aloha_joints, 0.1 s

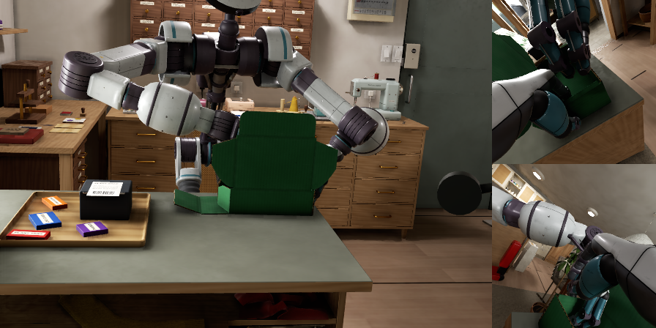R joints 111 44 -106 119 -28 -25 109, 688 92 981, 42 56 -71, 43 57 70, 3, tips 22 46 153, 30 70 155, 6 70 154. L joints 82 30 -47 81 89 -88 -61, 763 93 887, 0 -1 -100, 18 98 -1, 4, tips 22 -47 152, 30 -71 153, 6 -71 153. Torso joints 435. Base. Camera 2173 -510 1361, -93 27 -24, 27 96 6
[1.436, 0.525, -0.826, 1.421, 1.558, -1.536, -1.068, 0.03, 0.022, -0.047, 0.152, 0.030, -0.071, 0.153, 0.006, -0.071, 0.153, 1.938, 0.761, -1.853, 2.071, -0.487, -0.435, 1.897, 0.03, 0.022, 0.046, 0.153, 0.030, 0.070, 0.155, 0.006, 0.070, 0.154, 0.435, 0.000, 0.000, 0.000]

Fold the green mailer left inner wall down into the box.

[1.435, 0.523, -0.828, 1.414, 1.554, -1.534, -1.071, 0.00, 0.022, -0.063, 0.146, 0.029, -0.062, 0.149, 0.007, -0.063, 0.150, 1.928, 0.758, -1.845, 2.070, -0.493, -0.448, 1.898, 0.03, 0.022, 0.046, 0.154, 0.030, 0.070, 0.155, 0.006, 0.070, 0.154, 0.435, 0.000, 0.000, 0.000]
